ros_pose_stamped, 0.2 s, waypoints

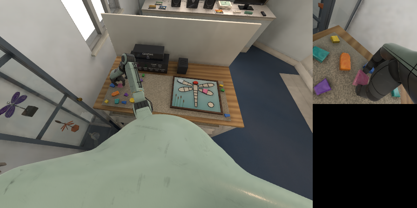R 604 372 59, 0 0 -100, -9 100 0, 20, tips 20 29 149, 20 83 150, 8 53 80, -14 50 71. Camera 94 8 746, 47 5 -88, 12 -99 0
pose: {position: {x: 0.6043, y: 0.3717, z: 0.0593}, orientation: {x: 0.046, y: -0.999, z: 0.000, w: 0.000}}
gripper: {position: 0.0199}
thumb: {thumb_x: 0.0200, thumb_y: 0.0290, thumb_z: 0.1486}
index: {index_x: 0.0201, index_y: 0.0828, index_z: 0.1501}
middle: {middle_x: 0.0085, middle_y: 0.0532, middle_z: 0.0801}
ring: {ring_x: -0.0135, ring_y: 0.0496, ring_z: 0.0714}

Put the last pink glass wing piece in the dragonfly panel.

pose: {position: {x: 0.6097, y: 0.3011, z: 0.0793}, orientation: {x: -0.042, y: -0.999, z: 0.001, w: -0.001}}
gripper: {position: 0.0054}
thumb: {thumb_x: 0.0200, thumb_y: 0.0360, thumb_z: 0.1476}
index: {index_x: 0.0201, index_y: 0.0758, index_z: 0.1491}
middle: {middle_x: 0.0085, middle_y: 0.0532, middle_z: 0.0800}
ring: {ring_x: -0.0135, ring_y: 0.0496, ring_z: 0.0713}
